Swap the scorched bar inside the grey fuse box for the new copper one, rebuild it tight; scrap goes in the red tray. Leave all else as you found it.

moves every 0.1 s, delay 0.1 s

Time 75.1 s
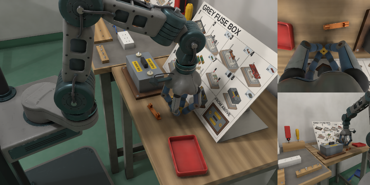C541 R531652404500600500545500589019t500481656i519500656m500519656r481500656e466558396

Rt500507497i488499494m500488494r513499493
Rt500505498i491499496m500490496r510499495
R500500500i491499496r511499495
Ri491499496r511499495
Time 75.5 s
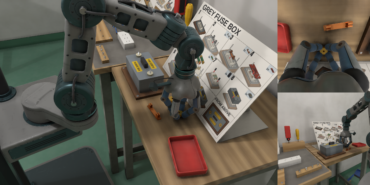C541 R531654404500600500545500589020t500481656i519500656m500520656r480500656e467558397

Ri491499496m500490495r511499495
Rt500503499i495499498m500495498r505499498
R500499501t500501500i499500500m500500499r500500499
Rt500498500i502500500m500502500r498500500
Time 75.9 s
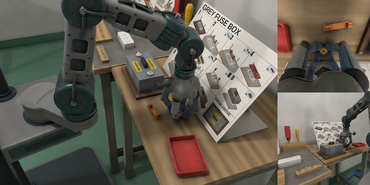C541 R531654404500600500545500589021t500480657i519500657m500520657r480500657e467558397

R500499500t500496500i504500500m500504500r496500500
hold
R500498500t500497500
R500495500t500498500i503500500m500502500r498500500
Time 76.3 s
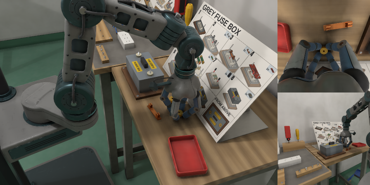C541 R531654404500600500545500589028t500477657i523500657m500524657r476500657e466558397

R500490500t500498500
R500482500t500498501m500502501r498500501
R500474501i502500501
R500471500
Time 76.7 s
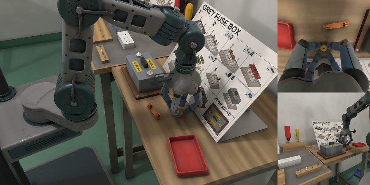C541 R531647404501600500545500589032t500474658i525500657m500526657r474500657e463557396

R500472499
R500476499
R500481500
R500487501
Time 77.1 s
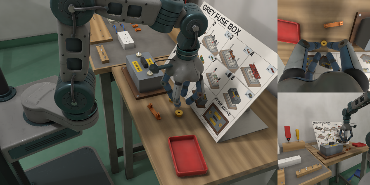C541 R531636404501600500545500589033t500474658i526500658m500526658r474500658e461557396

hold
hold
hold
Rt500496501i505500502m500503501r495500502
Rt500480505i522500505m500519505r478500505
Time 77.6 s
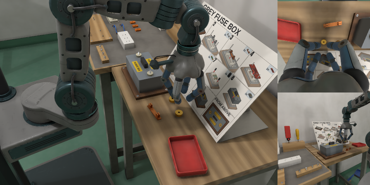C541 R531635404500600500545500589033t500474658i526500658m500526658r474500658e460557397

Rt500458505i566500499m500544505r434500500
Rt500443500i577500490m500559500r423500490
Rt500454495i574500477m500552495r425500477
Rt500471494i546500478
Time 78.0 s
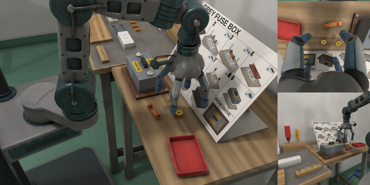C541 R531635404500600500545500589141t500419661i599500655m500579662r401500655e460557397

Ri521500487
Ri511500492m500505498r490500492
hold
R500498500t500512500m500488500r497500497
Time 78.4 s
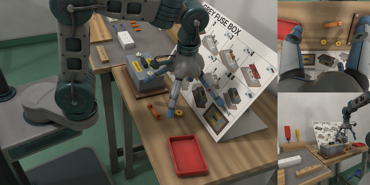C541 R531635404500600500545500589160t500407658i623500640m500593657r377500639e460557397

R499494501t500512500
R498491504500502500500t500511500m500489500
R495490508500504500500t500510499m500490499
R492491513500506500500t500511500m500489500
